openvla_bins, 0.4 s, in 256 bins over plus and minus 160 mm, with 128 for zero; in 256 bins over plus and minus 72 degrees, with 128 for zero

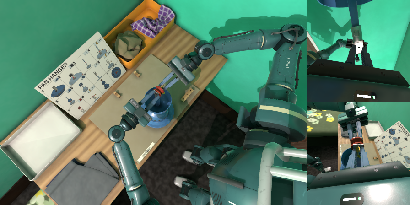R 39 -67 745, -71 62 33, -68 -72 -13, 12. L 2 -27 731, 68 -70 23, -68 -71 -15, 18. Base. Camera 1059, 0 -30 -95

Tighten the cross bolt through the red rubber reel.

128 128 128 128 128 128 0 129 128 128 127 128 128 0 128 128 128
